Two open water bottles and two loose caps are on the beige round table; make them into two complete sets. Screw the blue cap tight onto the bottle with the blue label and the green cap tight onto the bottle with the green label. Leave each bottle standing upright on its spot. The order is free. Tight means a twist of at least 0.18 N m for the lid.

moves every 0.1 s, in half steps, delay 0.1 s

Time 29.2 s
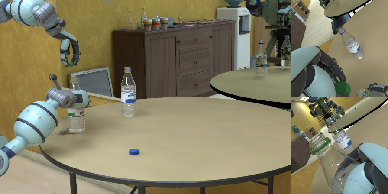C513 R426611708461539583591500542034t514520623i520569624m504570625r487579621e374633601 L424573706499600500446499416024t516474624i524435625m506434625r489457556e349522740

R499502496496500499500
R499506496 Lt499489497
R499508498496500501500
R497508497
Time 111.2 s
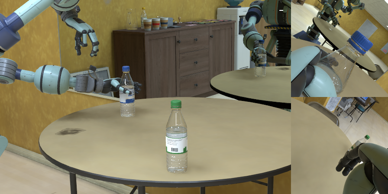C513 R441563703500600499579499439059t515510625i524584625m506584625r490540566e431501637 L482611753589528464462502407092t515504624i521391623m504403625r487402621e348584739

Li500505501
Li500507502
Li500508501
Li500506501
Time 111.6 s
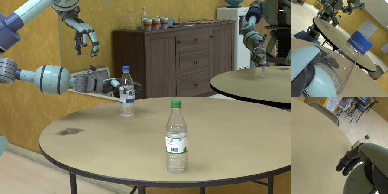C513 R441563703500600499579499439059t515510625i524584625m506584625r490540566e431501637 L482611753589528464462502407088t515503625i521397624m504403625r487402621e348584739

Li500505501
Li500504501
hold
L488490497
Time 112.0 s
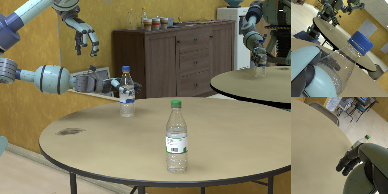C513 R441563703500600499579499439059t515510625i524584625m506584625r490540566e431501637 L482611753589528464462502407085t515503625i521403625m504403625r487402621e348584739

hold
L488490497499498498500i499500500
hold
hold
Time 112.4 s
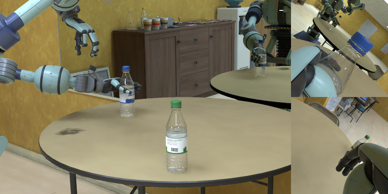C513 R441563703500600499579499439059t515510625i524584625m506584625r490540566e431501637 L482611753590527465463501407085t515504624i521404626m504403625r487402621e348584739

L476490506502500500500t500503500i500497500m500497500r500498500
L459490515t500506499i500493499m500494500r500495500
L440484527t500506499i500494500m500493500r500494500
L432476527498500500500i500496500
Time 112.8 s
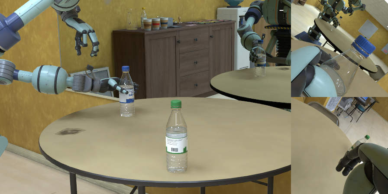C513 R441563703500600499579499439059t515510625i524584625m506584625r490540566e431501637 L477611755589528465463502407094t515508624i520399625m504399625r487398622e344585744

L425470529i501498500
L424464527
L426458525
L433452521
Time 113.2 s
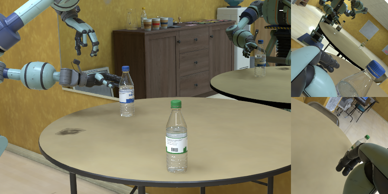C513 R441563703500600499579499439059t515510625i524584625m506584625r490540566e431501637 L462604762590528465463501407096t515510623i521396625m504396625r487395622e329588761

L447452516
L456454512
L467460508
L476468505
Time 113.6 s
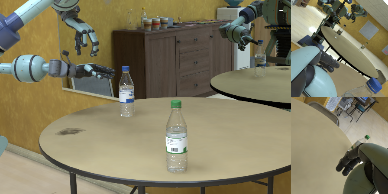C513 R441563703500600499579499439059t515510625i524584625m506584625r490540566e431501637 L452595765589528465463501407096t515510623i521396625m504396625r487395622e318584771

L485480501
hold
hold
hold
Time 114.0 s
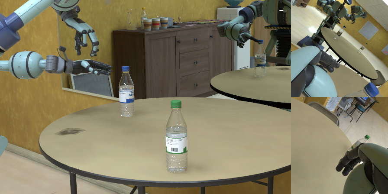C513 R441563703500600499579499439059t515510625i524584625m506584625r490540566e431501637 L450592766589528465463501407096t515510623i521396625m504396625r487395622e316582773

L499498498
hold
hold
hold
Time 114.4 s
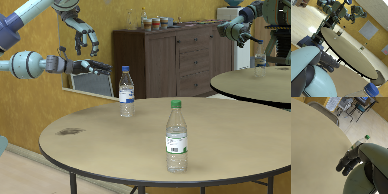C513 R441563703500600499579499439059t515510625i524584625m506584625r490540566e431501637 L450592766589528465463501407096t515510623i521396625m504396625r487395622e316582773

hold
hold
hold
hold
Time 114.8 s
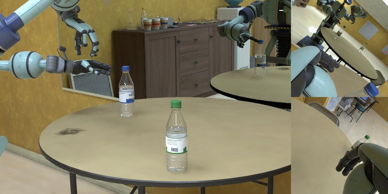C513 R441563703500600499579499439059t515510625i524584625m506584625r490540566e431501637 L450592766589528465463501407096t515510623i521396625m504396625r487395622e316582773

hold
hold
hold
hold
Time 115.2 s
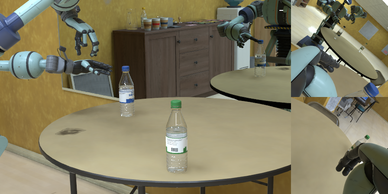C513 R441563703500600499579499439059t515510625i524584625m506584625r490540566e431501637 L450592766589528465463501407096t515510623i521396625m504396625r487395622e316582773

hold
hold
hold
hold
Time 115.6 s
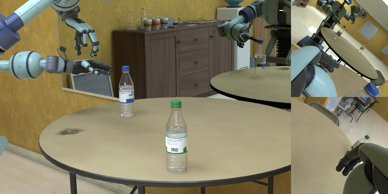C513 R441563703500600499579499439059t515510625i524584625m506584625r490540566e431501637 L450592766589528465463501407096t515510623i521396625m504396625r487395622e316582773

done
